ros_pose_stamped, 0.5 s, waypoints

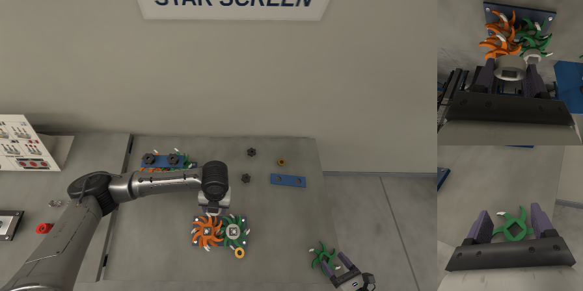R 106 -443 79, 83 33 -45, 37 -93 0, 67. L 287 15 257, -33 3 -94, -9 -100 0, 51. Base. Head 0 66. Camera 219 0 919, 41 0 -91, 0 -100 0
right_pose: {position: {x: 0.1058, y: -0.4429, z: 0.0789}, orientation: {x: -0.837, y: -0.160, z: -0.513, w: 0.101}}
right_gripper: {position: 0.0669}
left_pose: {position: {x: 0.2865, y: 0.0146, z: 0.2567}, orientation: {x: -0.984, y: 0.046, z: 0.170, w: 0.006}}
left_gripper: {position: 0.0508}
base: {forward: 0.0000, left: 0.0000, turn_left: 0.000}
head: {pan: 0.002, tilt: 1.152}

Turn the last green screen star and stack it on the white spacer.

right_pose: {position: {x: 0.1058, y: -0.4428, z: 0.0788}, orientation: {x: -0.838, y: -0.160, z: -0.513, w: 0.101}}
left_pose: {position: {x: 0.2145, y: 0.0435, z: 0.2470}, orientation: {x: -0.984, y: 0.035, z: 0.174, w: 0.005}}
left_gripper: {position: 0.0428}
head: {pan: 0.003, tilt: 1.152}
